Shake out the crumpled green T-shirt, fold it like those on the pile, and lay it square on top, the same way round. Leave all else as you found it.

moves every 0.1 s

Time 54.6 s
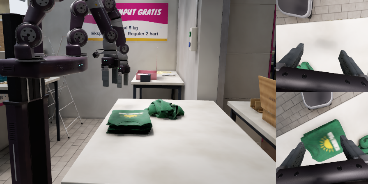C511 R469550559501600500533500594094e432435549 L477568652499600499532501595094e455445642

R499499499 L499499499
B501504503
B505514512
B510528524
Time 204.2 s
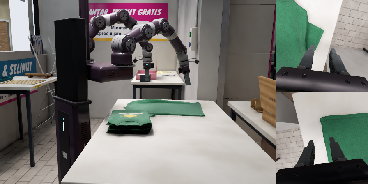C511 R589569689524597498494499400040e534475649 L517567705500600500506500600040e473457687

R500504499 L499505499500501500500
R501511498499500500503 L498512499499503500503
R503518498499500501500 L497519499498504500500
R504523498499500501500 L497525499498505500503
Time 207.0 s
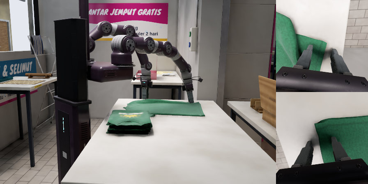C511 R595599686520598492493493400049e540508650 L515599704498600492528509596049e483481694

R500501499 L499501500
hold
L499500499
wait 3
R499500499 L499500500
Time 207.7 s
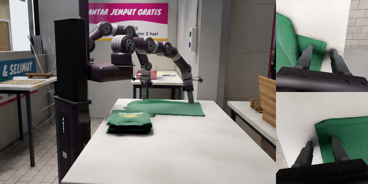C511 R596600686520598492494493400049e540509650 L515600703498600492528509596049e483482694

R499501499 L499501500
R499502499
L500501500
L500502500
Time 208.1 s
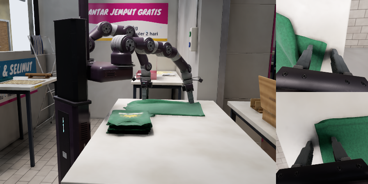C511 R596600686520598492494493400049e540509650 L515600704498600492528509596049e483483694

L499502499
L499502499
L499502499
L500502500
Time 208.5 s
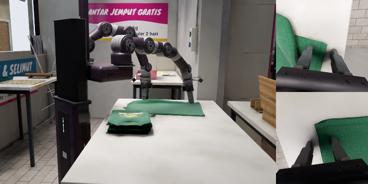C511 R596600686520598492494494400049e540509650 L514602703498600492528509596049e483484694

L500501500
R499501499 L499501500
L499502499
L499502499
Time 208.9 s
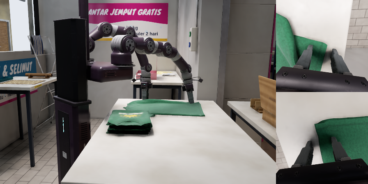C511 R596600686520598492494494400049e540509650 L515602703498600492528508596049e483484694

R499502499499501500495 L499502499500500500495
R499502498 L499502498
R499502496500500500495 L498501497499500500495
R499501495 L498502496
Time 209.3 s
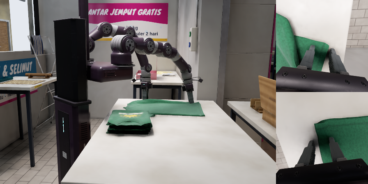C511 R596600686520598492493493400039e540509650 L515602703498600492528508596039e483484694

R499501494499500500494 L498501496499500500494
R499501494 L497501495
R499501494499501500494 L498501495499500501490
R499501493 L498501494499500501490
